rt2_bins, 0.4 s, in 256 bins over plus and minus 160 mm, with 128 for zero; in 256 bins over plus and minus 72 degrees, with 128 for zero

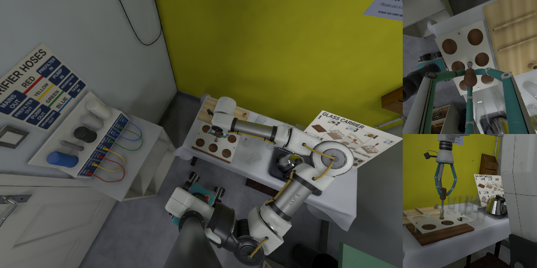R 455 86 193, 0 0 -100, 72 -69 0, 25, tips 0 -18 199, 17 10 199, -17 9 199. Base. Camera 135 23 994, 31 18 -93, 48 -88 0

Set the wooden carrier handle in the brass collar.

0 128 128 127 129 128 98 240 128 128 128 128 128 128 128 128 128 128 128 128
